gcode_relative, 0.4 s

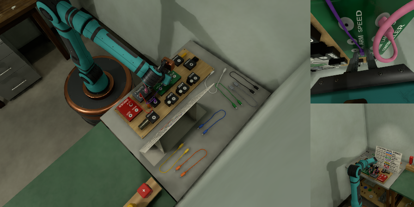R 527 379 40, -21 58 -79, -94 -35 0, 24. Camera 1059 23 1019, -39 18 -90, 55 84 -7

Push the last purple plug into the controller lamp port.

G91 G1 X-0.2 Y0.4 Z-0.5 A0.0 B0.0 C0.0 S0.0
